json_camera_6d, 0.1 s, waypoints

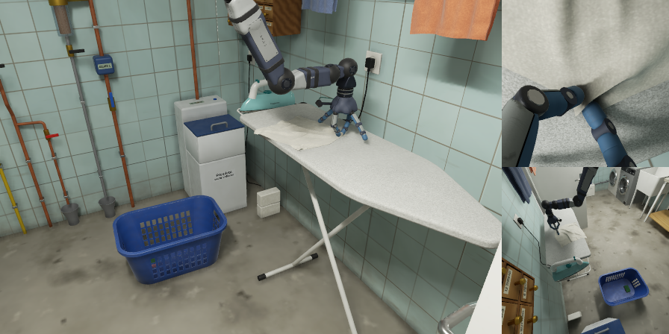R 356 -138 1454, 2 88 47, 81 -30 51, 4, tips 0 -13 147, 115 0 129, 0 7 147, -114 0 129. Base. Camera 1466, -2 -88 -47
{"arm": {"position": [0.356, -0.138, 1.454], "rotation": [-0.590, -0.369, 0.718, 0.807, -0.295, 0.512], "gripper": 0.004, "thumb": [0.000, -0.013, 0.147], "index": [0.115, 0.000, 0.129], "middle": [0.000, 0.007, 0.147], "ring": [-0.114, 0.000, 0.129]}, "base": [0.000, 0.000, 0.000]}

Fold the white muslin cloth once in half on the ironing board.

{"arm": {"position": [0.355, -0.137, 1.454], "rotation": [-0.591, -0.369, 0.718, 0.807, -0.295, 0.512], "gripper": 0.000, "thumb": [0.000, -0.012, 0.147], "index": [0.114, 0.000, 0.130], "middle": [0.000, 0.000, 0.148], "ring": [-0.114, 0.000, 0.129]}, "base": [0.000, 0.000, 0.000]}
